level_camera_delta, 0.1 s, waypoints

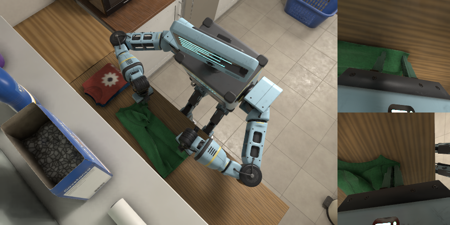R -121 1218 583, 0 100 0, 78 0 63, 6. L 107 1216 301, 0 100 -1, 65 0 -76, 41. Base. Camera 2134, 2 92 39, 100 -2 0

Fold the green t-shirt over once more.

R500501500499499501502 L499502501500500500490 B500500500
